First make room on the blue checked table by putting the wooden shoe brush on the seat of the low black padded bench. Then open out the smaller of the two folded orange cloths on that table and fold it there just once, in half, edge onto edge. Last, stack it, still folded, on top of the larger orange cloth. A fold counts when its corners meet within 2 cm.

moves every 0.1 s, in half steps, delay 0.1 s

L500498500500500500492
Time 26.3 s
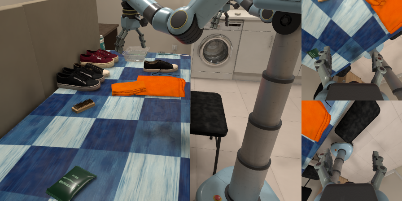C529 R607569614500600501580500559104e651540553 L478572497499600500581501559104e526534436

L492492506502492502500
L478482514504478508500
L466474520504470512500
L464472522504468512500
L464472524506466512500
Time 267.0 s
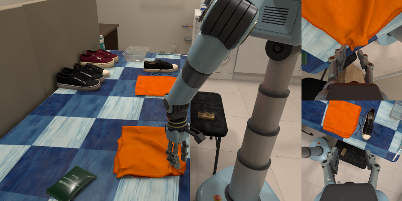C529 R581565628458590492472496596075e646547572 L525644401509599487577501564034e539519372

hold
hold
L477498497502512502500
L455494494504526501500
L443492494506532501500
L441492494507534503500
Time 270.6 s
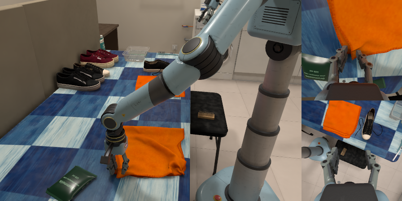C529 R581565628458590492472496596075e646547572 L471654400500600499596500473026e532546396

hold
L506500499500500500490
L514500498500500500490
L512500498502500500490
L506500499502500500492
L500500500500500500492
hold
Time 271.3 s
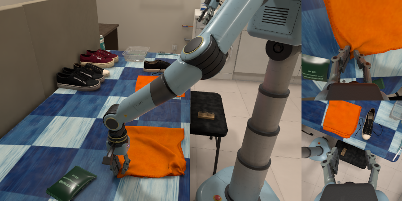C529 R581565628458590492472496596075e646547572 L472654400500600500596500472007e533546394

L502498500500500500495
hold
hold
hold
L496488501
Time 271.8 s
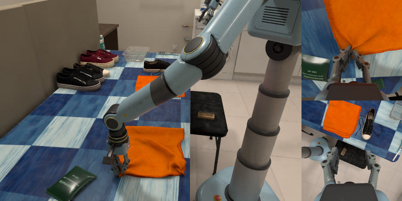C529 R581565628458590492472496596075e646547572 L473654400500600500596500472003e533545394

L495478505
L489478510
L484484514
L481494519
L481504519
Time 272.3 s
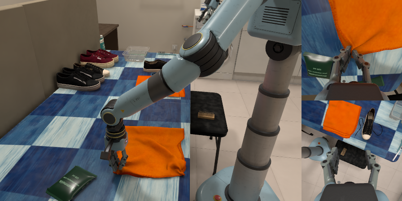C529 R581565628458590492472496596075e646547572 L470650402500600500596500472003e532543393

L488516514
L491522509
L497516505
hold
hold
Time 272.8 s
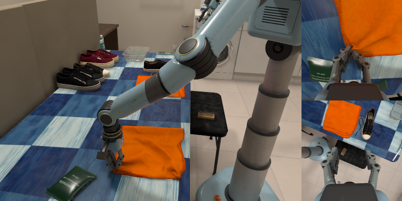C529 R581565628458590492473496596075e646547572 L467654405500600500596500473003e530548400

hold
hold
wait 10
L500500500500500500523
hold
hold
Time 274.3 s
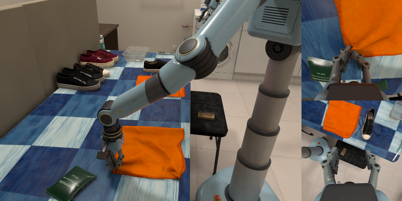C529 R581565628458590492472496596075e646547572 L467654405500600500596500473003e530548400

hold
hold
hold
L498498500
L494494503
L493484505
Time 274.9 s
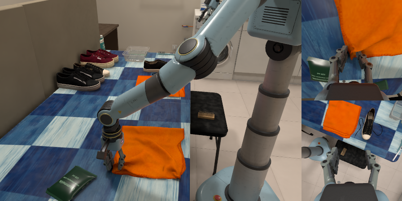C529 R581565628458590492472496596075e646547572 L467654405500600500596500473026e530548400

L494466503
L508454497498498500500
L529450490498492498500
L552458484497488494500
L574470479497484492500
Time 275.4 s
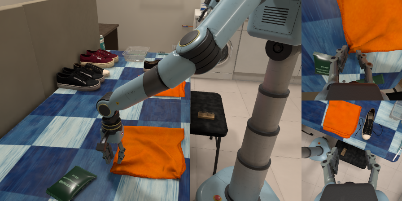C529 R581565628458590492472496596075e646547572 L468645405500600498597500475026e530539391

L587480475495480493500
L593482472495480493500
L589484475495480493500
L580486478495482493500
L558488483497486494500
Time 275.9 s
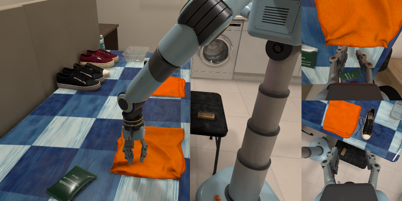C529 R581565628458590492472496596075e646547572 L487639400504600495599495489026e527517380

L531492491
hold
L500500500500500498500
hold
hold
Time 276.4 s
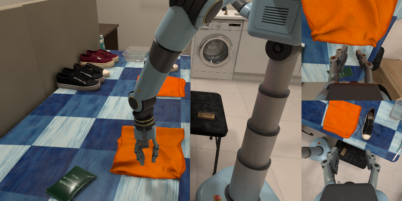C529 R581565628458590492472496596075e646547572 L497638397508599494600492497026e523510381

hold
L520504497498486498506
L538508497496472499500
L548512495493464497500
L546512495493464497500
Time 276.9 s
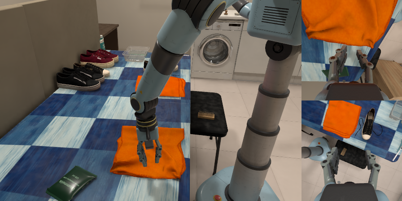C529 R581565628458590492472496596075e646547572 L501639397510599493599491507032e525511380

L546512495493464497500
L546510495493466497500
L546510497495466497500
L546510495495466497500
L548512495493466497500
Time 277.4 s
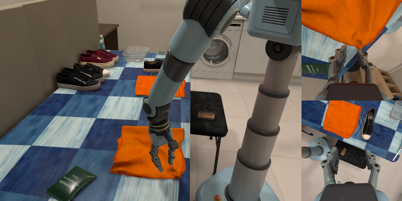C529 R581565628458590492472496596075e646547572 L513642396515599491592490539032e531514376

L544510496494468499500
L526506498498480498500
hold
hold
L500500500500500500500
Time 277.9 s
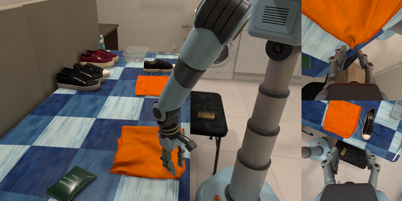C529 R581565628458590492472496596075e646547572 L521644395518598492581490558032e535517374

hold
L502500500500500502500
L508512499503500510500
L514524498507500517500
L514530498507500519500
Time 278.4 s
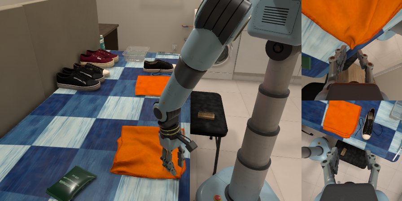C529 R581565628458590492472496596075e646547572 L522645395516598492581492558032e537517373

L508528499507500517500
L502528500508500515500
L500526500508500513500
L500516500
hold
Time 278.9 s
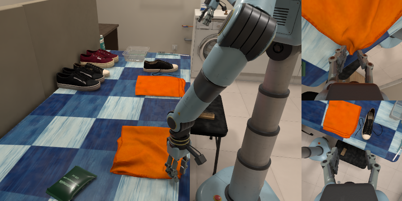C529 R581565628458590492472496596075e646547572 L524653395501600499582499558032e549525369

hold
L500500500
L500500500500500500468
hold
hold
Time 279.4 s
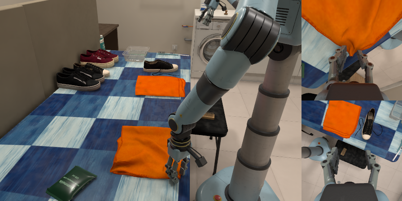C529 R581565628458590492472496596075e646547572 L524654395500600500582500558028e550526369

hold
hold
hold
hold
hold
